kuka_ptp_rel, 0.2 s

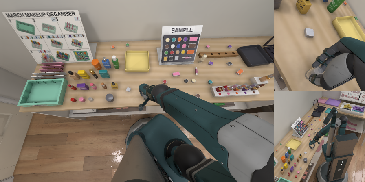R joints -76 -7 145 14 0, 125 333 40, -4 -17 -99, 23 96 -17, 14, tips 15 33 124, 22 62 125, 4 62 125. Torso joints 480. Base. Head 52 69. Camera -25 217 606, 23 28 -93, 78 -62 0

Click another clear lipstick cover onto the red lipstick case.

PTP_REL {A1 0.05, A2 -0.96, A3 -0.55, A4 1.51, A5 -0.04}
GRIP(0.6)
SET_thumb({thumb_x -0.1, thumb_y 1.1, thumb_z -0.5})
SET_index({index_x -0.5, index_y -0.9, index_z -0.1})
SET_middle({middle_x 0.3, middle_y -1.2, middle_z -0.5})
